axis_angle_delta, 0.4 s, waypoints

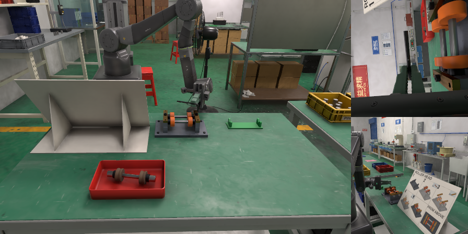R 497 344 125, 89 -45 0, 0 0 -100, 6. Base. Camera 1335 141 504, -88 13 -46, 14 99 2

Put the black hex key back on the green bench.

position: 6.1 -2.1 3.6; rotation: -0.25 0.63 -0.73 16.4; gripper: 0.0
